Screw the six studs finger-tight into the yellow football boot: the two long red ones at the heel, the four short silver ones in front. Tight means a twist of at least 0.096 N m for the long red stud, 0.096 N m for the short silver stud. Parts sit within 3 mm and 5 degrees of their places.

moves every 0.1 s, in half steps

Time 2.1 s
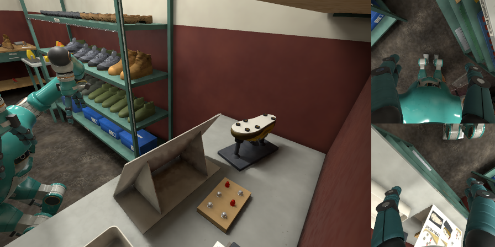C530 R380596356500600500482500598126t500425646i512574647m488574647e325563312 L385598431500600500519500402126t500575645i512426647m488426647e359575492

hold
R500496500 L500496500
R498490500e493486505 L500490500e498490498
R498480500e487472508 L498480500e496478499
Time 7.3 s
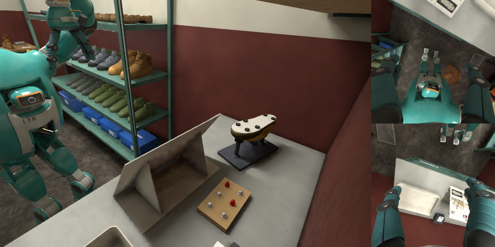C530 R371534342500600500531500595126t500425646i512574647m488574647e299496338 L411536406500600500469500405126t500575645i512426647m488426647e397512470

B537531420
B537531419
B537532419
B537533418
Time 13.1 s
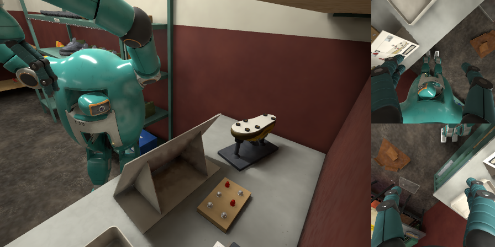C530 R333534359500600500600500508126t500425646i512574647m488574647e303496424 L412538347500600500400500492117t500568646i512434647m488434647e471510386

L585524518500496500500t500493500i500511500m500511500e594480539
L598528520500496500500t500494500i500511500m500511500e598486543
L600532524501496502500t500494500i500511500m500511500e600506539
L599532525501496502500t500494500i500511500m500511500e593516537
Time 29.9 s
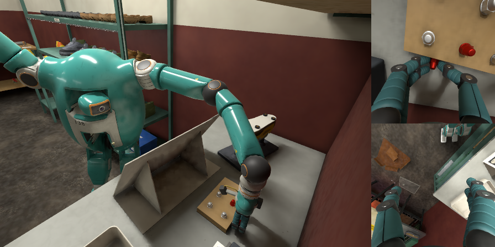C530 R333534359500600500600500508126t500425646i512574647m488574647e303496424 L551646341501600500546500589014t500517646i512486647m488486647e530562408

Lt500500499i500501500m500505500
Lt500500499i500500499m500505500
Lm500505500
Lm500505500
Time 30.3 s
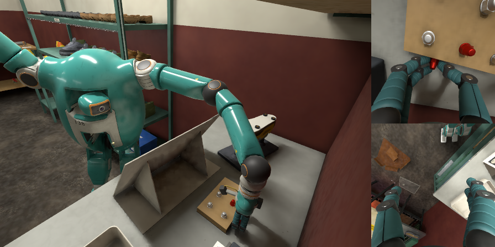C530 R333534359500600500600500508126t500425646i512574647m488574647e303496424 L551646341501600500546500589011t500517645i512486647m488491647e530562408

Lt500498499i500503499m500501499
Lt500495498i500506498m500502498
Lt500492497i500508497m500504497
Lt500492497i500508497
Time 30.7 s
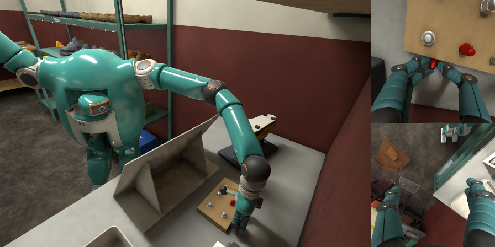C530 R333534359500600500600500508126t500425646i512574647m488574647e303496424 L551646341501600500546500589006t500515644i512488646m488496645e530562408

hold
Lt500494498
hold
hold
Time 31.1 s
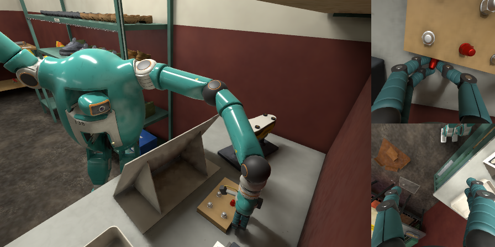C530 R333534359500600500600500508126t500425646i512574647m488574647e303496424 L551646341501600500546500589005t500514644i512488646m488497644e530562408

L501484502i500508497
L501464502496502498500
L498444501492504496500
L498430504491504495500
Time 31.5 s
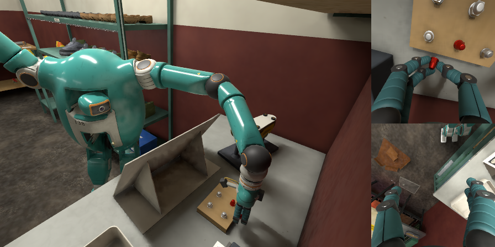C530 R333534359500600500600500508126t500425646i512574647m488574647e303496424 L551637341503600496547502588005t500514644i512488646m488497644e532557411

L500414510491504495500
L503400516491504495500
L510394525491504495500
L518396532491504495500
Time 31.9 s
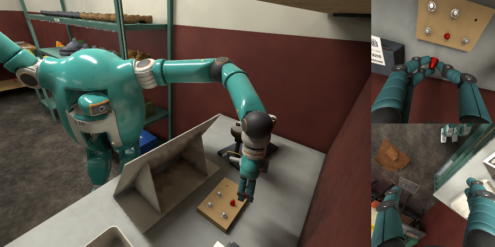C530 R333534359500600500600500508126t500425646i512574647m488574647e303496424 L553617344507599489550507586005t500514644i512488646m488497644e537545423

L526404541492504496500
L531410550492504496500
L533420561491504495500
L535428570491504495500
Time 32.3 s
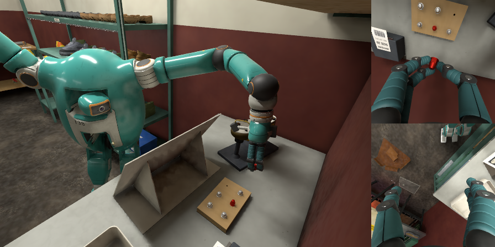C530 R333534359500600500600500508126t500425646i512574647m488574647e303496424 L560595357510597480553511584005t500514644i512488646m488497644e539537439

L541440578491504495500
L546452581492504494500
L551464587492504494500
L554474590491506495500e487492591
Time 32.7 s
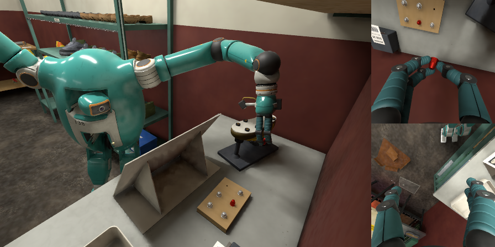C530 R333534359500600500600500508126t500425646i512574647m488574647e303496424 L571585375514595473557515581005t500514644i512488646m488497644e539533460

L555486592491506495500e485500588
L555496592491504495500
L556500596492502494500
L556500596491504492500
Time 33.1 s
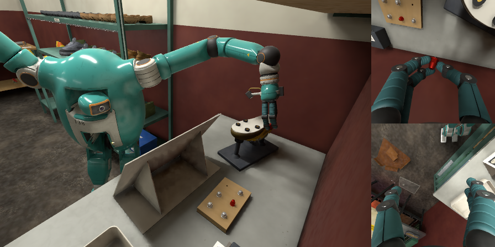C530 R333534359500600500600500508126t500425646i512574647m488574647e303496424 L583584396518592465560518578005t500514644i512488646m488497644e534533478

L554500596491504492500e475512567
L552502594491504492500e476518562
L555500595491504492500e477520553
L556498596492502494500e480522545
